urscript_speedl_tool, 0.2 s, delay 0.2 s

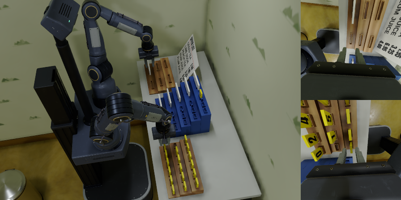R -32 1288 823, 0 100 0, -99 0 -14, 28. L -100 1186 1306, 0 100 0, 99 0 13, 28. Base. Camera 1370, -6 75 65, 100 8 0

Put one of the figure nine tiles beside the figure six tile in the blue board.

speedl(in_tool([-0.004, 0.001, 0.053, 0.00, 0.00, 0.00]), a=5) # right
rq_move(190) # right
speedl(in_tool([0.000, 0.000, 0.000, 0.00, 0.00, 0.00]), a=5) # left
rq_move(190) # left
set_base([0.000, 0.000, 0.00])
